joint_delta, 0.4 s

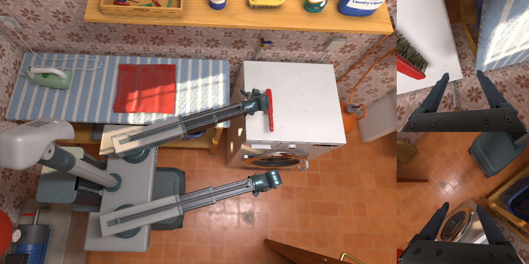R joints -17 124 157 2 -96 -27, 675 31 61, -12 0 -99, -70 71 8, 68. L joints 20 134 130 -41 -83 67, 649 556 118, -10 65 -75, -99 3 16, 69. Torso joints 649. Camera 348 -144 1400, 1 33 -95, 100 3 2

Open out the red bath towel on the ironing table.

R424493492523471373500 L586469470571471347500
